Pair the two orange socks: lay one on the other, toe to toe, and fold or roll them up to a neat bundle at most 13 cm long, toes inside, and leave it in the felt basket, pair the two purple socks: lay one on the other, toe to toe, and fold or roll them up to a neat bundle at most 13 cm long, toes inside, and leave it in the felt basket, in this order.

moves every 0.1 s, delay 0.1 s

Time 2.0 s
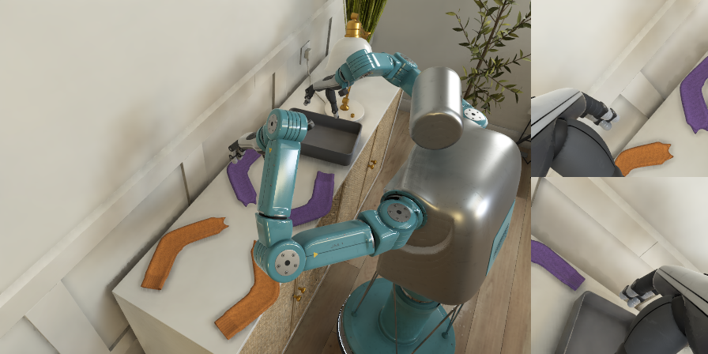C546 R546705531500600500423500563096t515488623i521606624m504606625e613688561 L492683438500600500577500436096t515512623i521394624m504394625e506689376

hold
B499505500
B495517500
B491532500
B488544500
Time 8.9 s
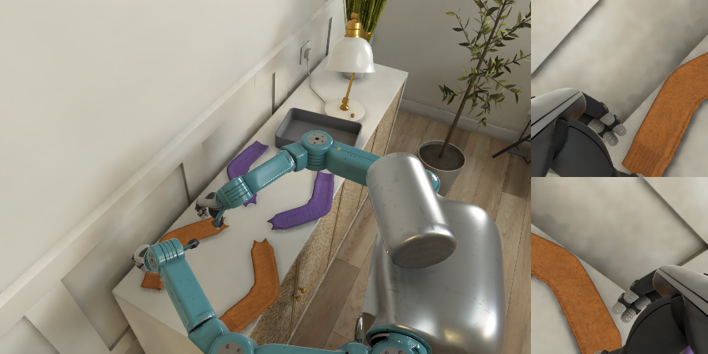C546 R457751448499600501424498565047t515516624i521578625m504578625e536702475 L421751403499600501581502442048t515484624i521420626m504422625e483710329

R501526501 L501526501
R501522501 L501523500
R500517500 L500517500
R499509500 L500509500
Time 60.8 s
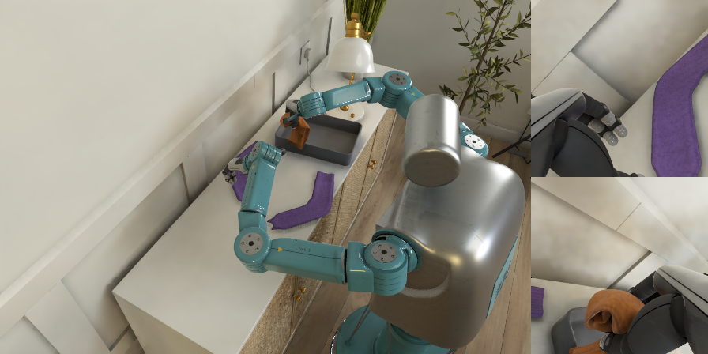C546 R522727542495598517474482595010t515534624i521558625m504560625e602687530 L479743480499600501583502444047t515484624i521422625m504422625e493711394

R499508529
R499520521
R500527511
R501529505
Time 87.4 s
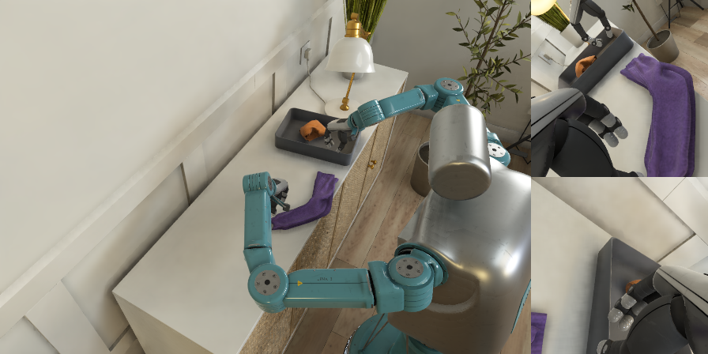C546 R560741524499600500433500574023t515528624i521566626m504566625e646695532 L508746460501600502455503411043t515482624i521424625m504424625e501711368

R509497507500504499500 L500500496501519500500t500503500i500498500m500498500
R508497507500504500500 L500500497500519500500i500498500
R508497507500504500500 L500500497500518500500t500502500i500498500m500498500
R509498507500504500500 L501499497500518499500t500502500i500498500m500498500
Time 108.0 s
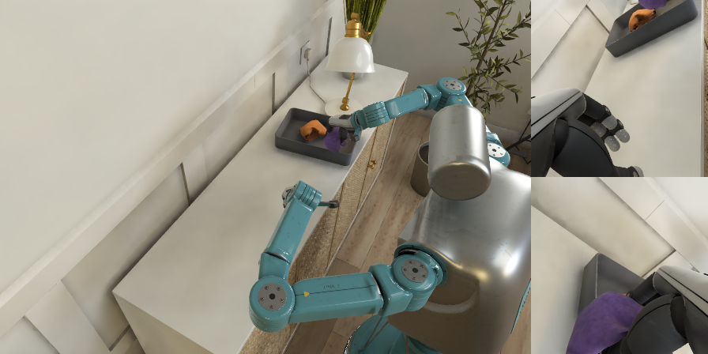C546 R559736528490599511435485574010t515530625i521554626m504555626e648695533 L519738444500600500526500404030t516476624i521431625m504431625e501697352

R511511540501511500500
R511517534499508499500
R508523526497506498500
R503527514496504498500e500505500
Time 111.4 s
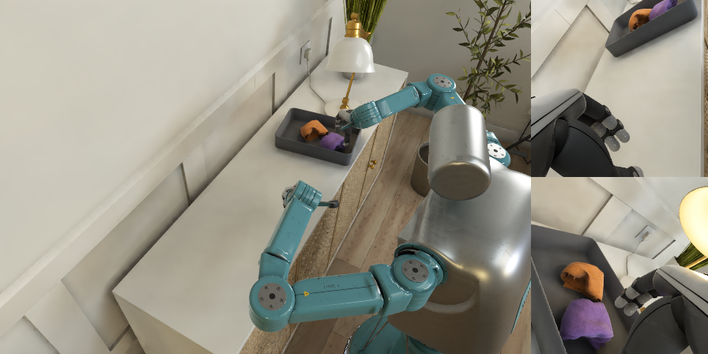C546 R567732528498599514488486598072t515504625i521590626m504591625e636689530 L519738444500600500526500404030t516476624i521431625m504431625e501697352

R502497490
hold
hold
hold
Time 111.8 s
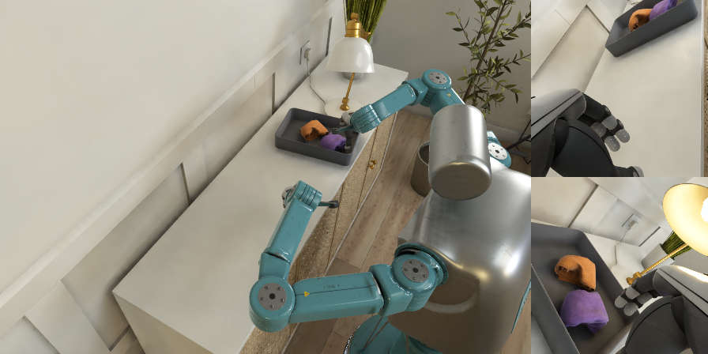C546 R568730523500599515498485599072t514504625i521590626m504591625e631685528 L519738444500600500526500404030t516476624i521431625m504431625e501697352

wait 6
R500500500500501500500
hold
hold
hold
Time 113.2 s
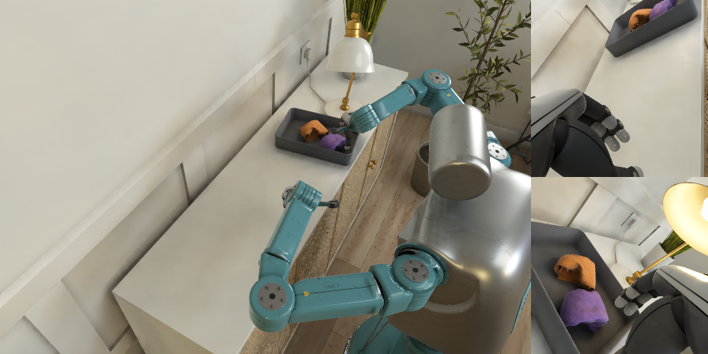C546 R568730523500599514499486599072t514504625i521590626m504591625e631685528 L519738444500600500526500404030t516476624i521431625m504431625e501697352

done
